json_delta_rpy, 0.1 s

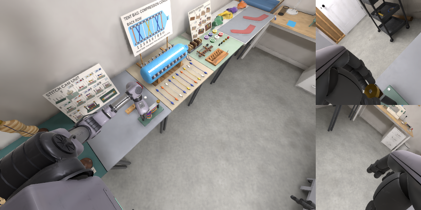R 455 -425 328, 0 0 -100, 100 0 0, 96, tips 15 -12 123, 26 105 124, 5 106 125, -16 106 122, -40 102 103. L 361 366 127, 0 0 -100, 26 97 0, 22, tips 16 -26 124, 22 -63 126, 5 -63 125, -12 -43 56, -28 -40 51. Base. Head 45 62. Camera 205 46 916, 33 33 -88, 71 -71 0

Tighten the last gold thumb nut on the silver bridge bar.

{"left": {"grip": 0.29, "thumb": {"thumb_x": -0.2, "thumb_y": 4.4, "thumb_z": 0.0}, "index": {"index_x": 1.1, "index_y": -5.0, "index_z": 0.0}, "middle": {"middle_x": 0.0, "middle_y": -3.3, "middle_z": 0.0}}}
